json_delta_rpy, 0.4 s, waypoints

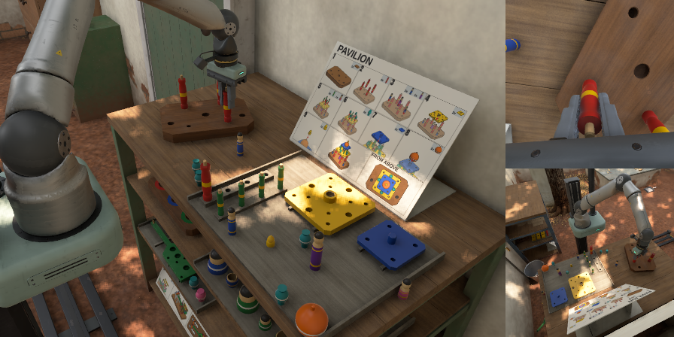R 567 224 955, 0 0 -100, -24 97 0, 21. Base. Camera -2 -743 1533, 46 67 -59, 83 -56 0

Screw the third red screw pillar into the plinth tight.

{"arm": {"position": {"x": 0.0, "y": 0.1, "z": -1.0}, "grip": 0.30}, "base": {"forward": -0.1, "left": -0.2, "turn_left": 0.0}}
